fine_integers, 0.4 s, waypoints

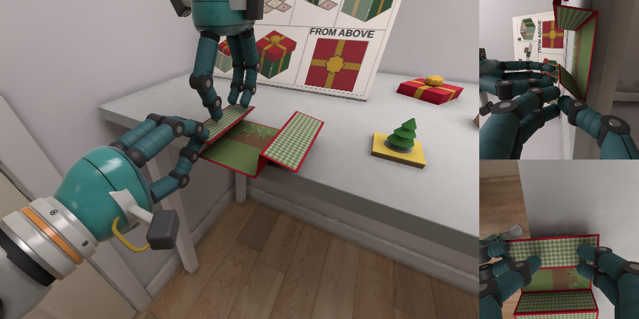R 469 68 53, 0 0 -100, 92 -40 0, 40, tips 0 -30 145, 12 28 146, -12 28 146. L 401 102 29, 93 -38 0, 0 0 -100, 0, tips 0 7 144, 12 -7 146, -12 -5 146. Base. Head 8 38. Camera 187 12 170, 78 11 -62, 14 -99 0
46919,6768,5338,-26298,-17176,43,4045,0,-2950,14543,1152,2817,14641,-1151,2794,14635,40133,10233,2876,-9990,14905,-14889,0,0,673,14432,1152,-675,14592,-1151,-535,14569,0,0,0,1377,6628

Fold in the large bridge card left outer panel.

47098,6882,4954,-26199,-17327,42,4092,0,-2980,14549,1152,2864,14649,-1151,2852,14643,40137,10239,2837,-9996,14912,-14879,41,0,-468,13835,1151,325,14111,-1151,542,14016,-12,-14,-2,1354,6615
